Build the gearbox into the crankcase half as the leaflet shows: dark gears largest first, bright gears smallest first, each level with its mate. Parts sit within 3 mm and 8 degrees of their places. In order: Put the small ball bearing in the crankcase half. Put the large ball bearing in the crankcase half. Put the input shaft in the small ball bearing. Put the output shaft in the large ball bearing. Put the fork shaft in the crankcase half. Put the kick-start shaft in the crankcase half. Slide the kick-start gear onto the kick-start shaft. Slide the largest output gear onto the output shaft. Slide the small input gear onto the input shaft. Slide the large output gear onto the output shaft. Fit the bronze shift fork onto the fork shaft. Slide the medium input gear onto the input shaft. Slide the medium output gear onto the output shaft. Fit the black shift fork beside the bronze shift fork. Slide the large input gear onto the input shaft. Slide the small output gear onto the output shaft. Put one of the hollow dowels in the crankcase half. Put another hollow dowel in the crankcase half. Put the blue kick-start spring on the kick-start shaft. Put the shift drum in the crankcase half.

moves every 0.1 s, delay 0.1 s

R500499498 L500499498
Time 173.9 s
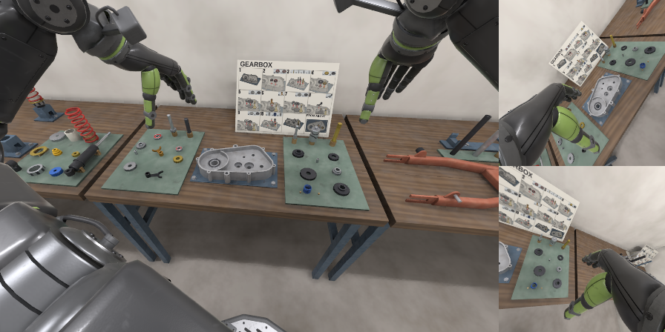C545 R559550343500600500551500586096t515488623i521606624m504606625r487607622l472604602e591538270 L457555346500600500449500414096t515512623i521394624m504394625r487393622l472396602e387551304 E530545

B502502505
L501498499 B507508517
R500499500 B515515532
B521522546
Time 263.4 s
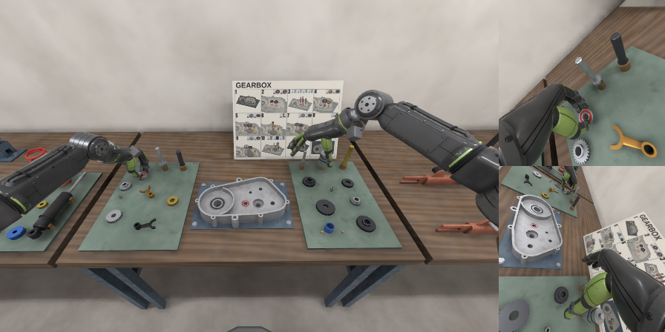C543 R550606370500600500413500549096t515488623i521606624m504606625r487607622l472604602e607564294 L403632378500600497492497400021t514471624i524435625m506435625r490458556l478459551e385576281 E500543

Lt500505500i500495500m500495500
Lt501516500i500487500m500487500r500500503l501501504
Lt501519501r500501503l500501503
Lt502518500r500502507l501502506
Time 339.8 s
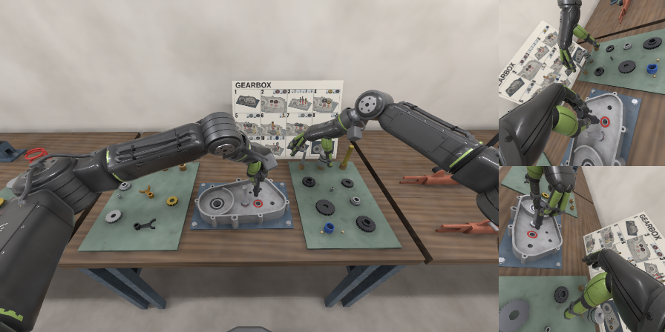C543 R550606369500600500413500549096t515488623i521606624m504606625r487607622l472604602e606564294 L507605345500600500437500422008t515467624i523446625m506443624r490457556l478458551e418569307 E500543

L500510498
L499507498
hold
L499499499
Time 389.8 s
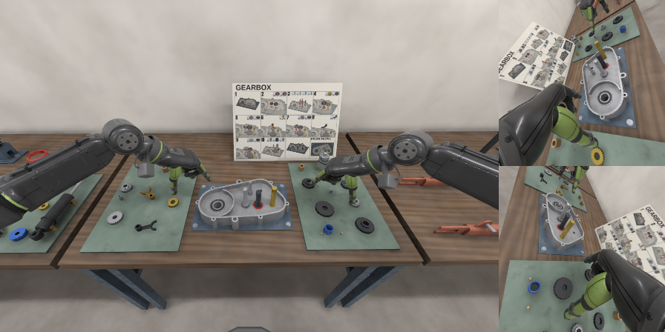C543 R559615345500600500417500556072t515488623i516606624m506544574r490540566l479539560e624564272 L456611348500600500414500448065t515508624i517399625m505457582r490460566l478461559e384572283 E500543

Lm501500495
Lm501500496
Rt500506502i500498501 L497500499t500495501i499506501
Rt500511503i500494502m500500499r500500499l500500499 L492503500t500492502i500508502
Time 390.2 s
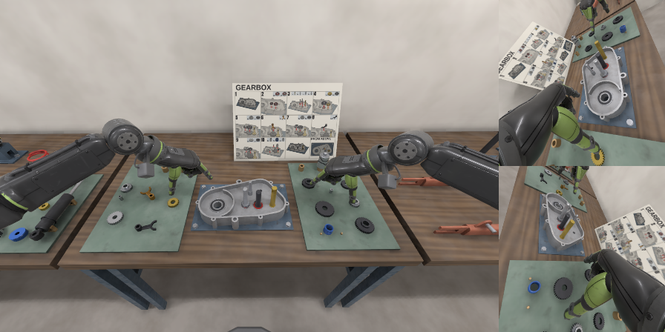C543 R559615345500600500417500556072t515488623i516606624m506544574r490540566l479539560e624564272 L456611348500600500414500448071t515512623i515395624m506456575r490460566l478461559e384572283 E500543

Rt500508501i499496501m501500500r500500501l500501500 L485507501500501501500i500506501
Ri499496501m501500500 L477512502t500494500i500506500
Rt500501499i500495500m500500501r500500501 L472514503499500501500t500491499i500511494
Rt500503499i500494500m499500500 L472514503t500490495i500511492
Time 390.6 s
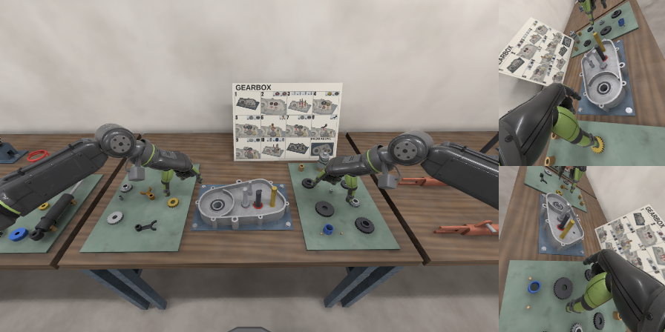C543 R559615345500600500417500556059t515497625i515600625m507544574r490540567l479540560e624564272 L448616349499600499414499449056t515502625i515406625m506456574r490460566l478461559e382573280 E500543

Rt500504500i500489496l500499500 L474516503499500501500t500490490i501513483
Rt500505500i500494499 L478519502t501488483i500504492
Rt500506497i500495496 L483523501500500501500t500495491i500503493
Rt500506499i500497500r500500499 L490526501t500495493i500502497
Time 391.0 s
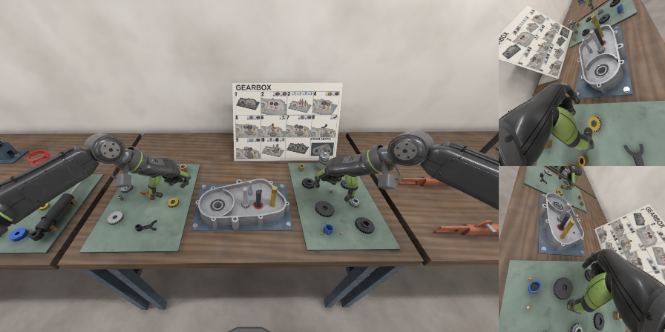C543 R559615345500600500417500556049t515502624i515589624m506544574r490540567l478539560e624564272 L438624350498600498414497449034t516487611i516420611m506456574r490460566l478461559e380575276 E500543

Rt500507501i500492498m500500498r500500498l501501498 L495526500t499498500i500503499
Rt500499500i500500499m501500500r500500499l501500500 L498521499t500498497i500501498
Rt500500499i500501500 L498514499t500499500i501502498m500500499
Rt500504499i500498500m500500499r500500499l500500499 L499509499t500500498i500500499m499500500
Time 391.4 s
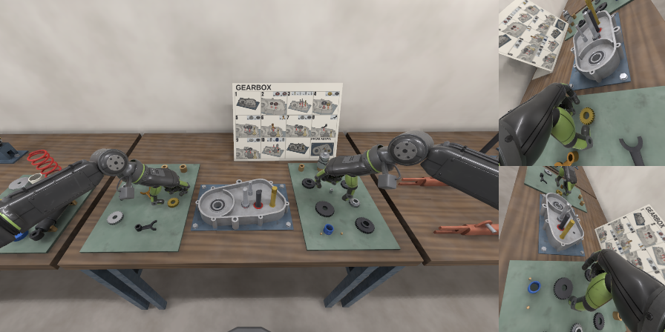C543 R559615345500600500417500556042t515507624i515585622m506544574r490540565l479539559e624564272 L436634351498600498414497449030t516484608i516423608m506456574r490460566l478461559e381579275 E500543

Rt500500498i500502500m500500501r500500501l500500501 L499505499
Rt500501501i500498499m499500500r500500501l500501500
Rt500505501i500494499m500500497r500500498l500501498 Lm501500500
Rt500509501i501490499 Lm501500500
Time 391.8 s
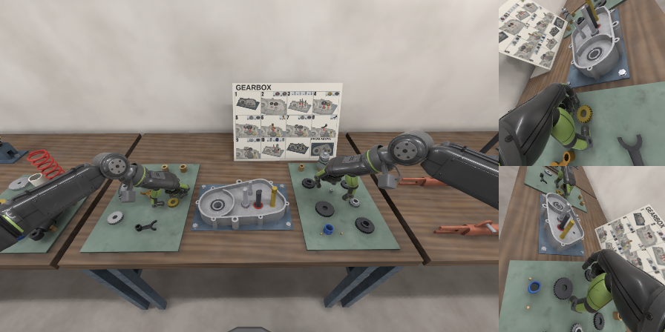C543 R559615345500600500417500556040t515509623i515584621m506544574r490540566l479539559e624564272 L435637351497600498414497449030t516484607i516423608m506456574r490460566l478461559e381580275 E500543

Ri501494500m500500497r500500497l501500497
Rt500503500m500500497r500500497l501500498
Rt500490497i499511500m500500504r500500502l500500502
Rt501488497r500500502
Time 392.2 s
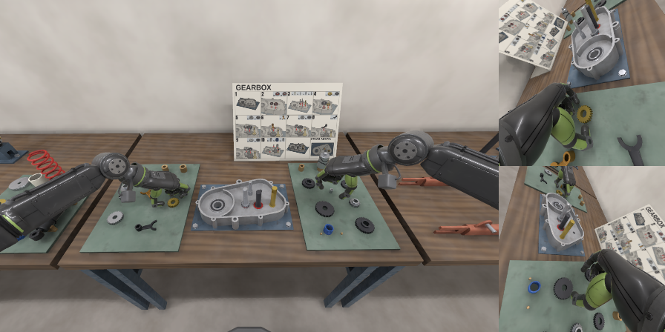C543 R559615345500600500417500556029t515516623i516577621m506544569r490540562l479540556e624564272 L435637351497600498414497449030t516484607i516423608m506456574r490460566l478461559e381580275 E500543

Rt501491498
Rt502497499r500500502l500500501
Rt499500499l500499501 L501500499
Rt501500499 L501503499
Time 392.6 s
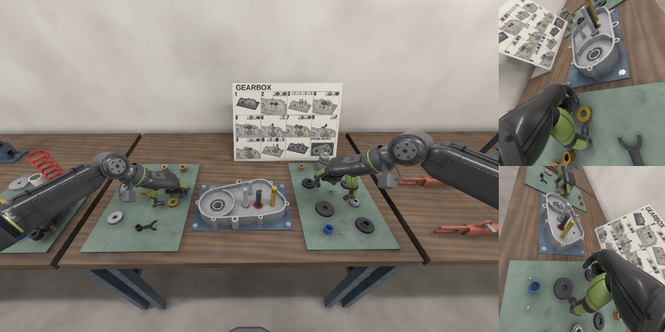C543 R559615345500600500417500556044t517506621i515587621m506544574r490540565l479540559e624564272 L435637351497600498414497449030t516484607i516423608m506456574r490460566l478461559e381580275 E500543

Rt497500500 L502505499
Rt499500500 L501505500e500499502
L500503499
hold
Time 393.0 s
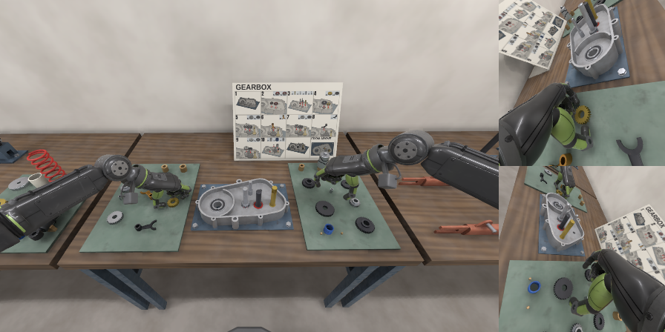C543 R559614345500600500417500556044t515506620i515587621m506544574r490540566l479539559e624564272 L436638351498600498414497449030t516484607i516423607m506456574r490460566l478461559e381580276 E500543

L500501499
Lt500498499i500501500
Lt500497500i500502500m500500499r500500499
Lt500497500i500503500m500500497r500500497l501499498
Lt501497500i501504500l501499497
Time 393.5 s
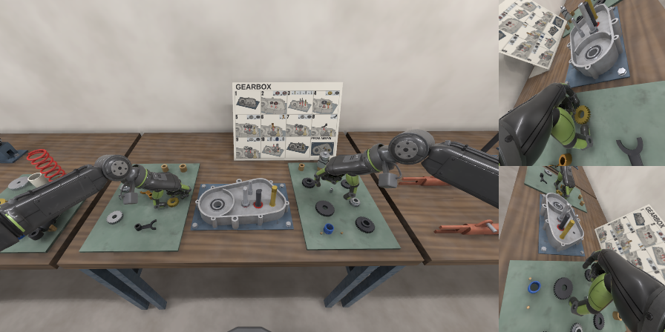C543 R559614345500600500417500556044t515506620i515587621m506544574r490540566l479539559e624564272 L436638351498600498414497449028t516483606i516423607m506456574r490460566l478461559e381579276 E500543

R500499499 Lt501497499i501504500m500500497r500500497
Lt501497499i501504500m500500497r500500497l500500498
Lt500497499i500503500m500500497r500500497l500500498
Lm500500497r500500497l500500498
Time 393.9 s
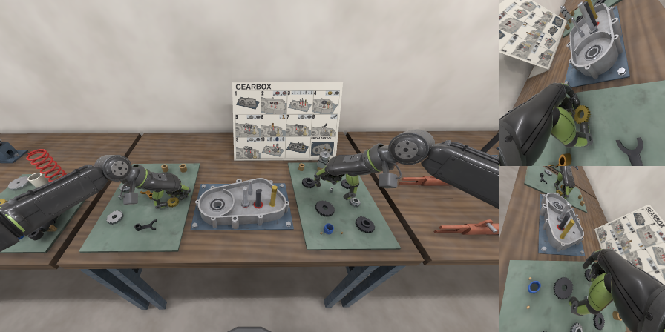C543 R559614345500600500417500556044t515506620i515587621m506544574r490540566l479539559e624564272 L436638351498600498414497449022t516479606i517428607m506456570r490460562l479460556e381579276 E500543

Lt500498500i500502500m500500497l500499498
Lt500497500i500503500m500500497r500499498l500499498
hold
Lt500497500i500503500m500499498r500499499l500499499
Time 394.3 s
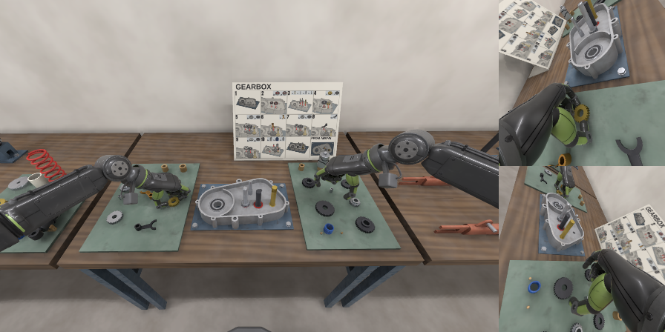C543 R559614345500600500417500556044t515506620i515587621m506544574r490540566l479539559e624564272 L436639351497600498414497449018t516476606i517431606m507456566r490459559l479459553e381579276 E500543

Lt501497500r500499499
hold
Lt501497499i501503500
hold
hold
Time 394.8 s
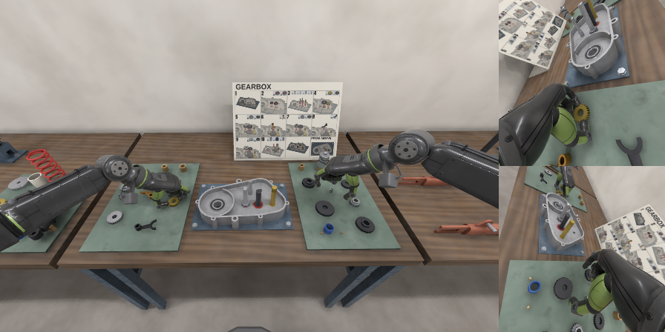C543 R559614345500600500417500556044t515506620i515587621m506544574r490540566l479539559e624564272 L436638351497600498414497449017t517475606i517431607m506455564r490458558l478459552e381579276 E500543

L500496499t500497499i500504499
L500493499
L500491499
L500491498
